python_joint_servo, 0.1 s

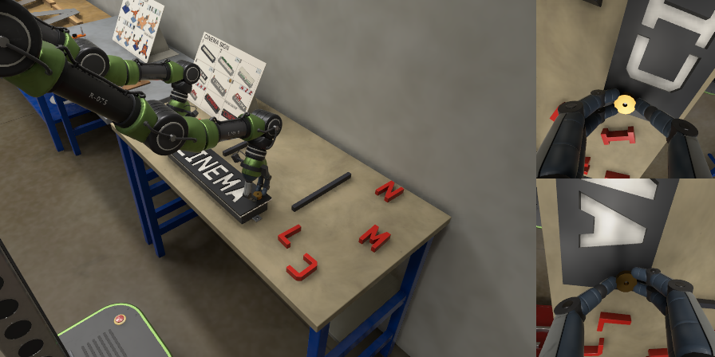R joints -2 35 40 -9 -108 -14, 603 -218 75, 10 1 -100, 96 27 10, 19, tips 0 -19 145, 12 16 146, -12 17 145. L joints 1 37 36 8 -107 13, 606 213 75, 9 1 -100, -97 -23 -9, 18, tips 0 19 144, 12 -16 146, -12 -16 145. Torso joints 826. Base. Camera -8 -993 961, 49 59 -64, 76 -65 0
right.servo_j([-0.034, 0.609, 0.694, -0.155, -1.881, -0.242])
right.gripper.move(0.019)
right.move_thumb(0.000, -0.019, 0.145)
right.move_index(0.012, 0.016, 0.146)
right.move_middle(-0.012, 0.017, 0.145)
left.servo_j([0.010, 0.644, 0.630, 0.142, -1.865, 0.219])
left.gripper.move(0.018)
left.move_thumb(0.000, 0.019, 0.144)
left.move_index(0.012, -0.016, 0.146)
left.move_middle(-0.012, -0.016, 0.145)
torso.move(0.826)
base.move(0.000, 0.000, 0.000)

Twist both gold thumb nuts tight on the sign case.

right.servo_j([0.021, 0.616, 0.685, 0.173, -1.877, 0.299])
right.gripper.move(0.004)
right.move_thumb(0.000, 0.000, 0.137)
right.move_index(0.012, 0.003, 0.141)
right.move_middle(-0.012, 0.004, 0.141)
left.servo_j([-0.044, 0.645, 0.631, -0.184, -1.857, -0.316])
left.gripper.move(0.004)
left.move_thumb(0.000, -0.001, 0.135)
left.move_index(0.012, -0.001, 0.140)
left.move_middle(-0.012, -0.001, 0.139)
base.move(0.000, 0.000, -0.001)
